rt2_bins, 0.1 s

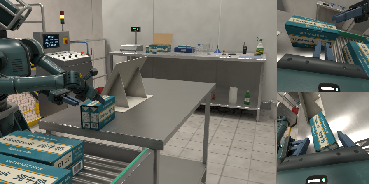R 571 -222 149, 14 84 -53, 91 -32 -26, 94. L 459 -148 99, 91 -27 -31, -29 -96 0, 13. Base. Camera 945 -1456 471, -13 96 -23, 99 14 0

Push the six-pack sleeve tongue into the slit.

0 126 121 132 128 127 128 21 126 139 132 130 134 123 177 128 128 128
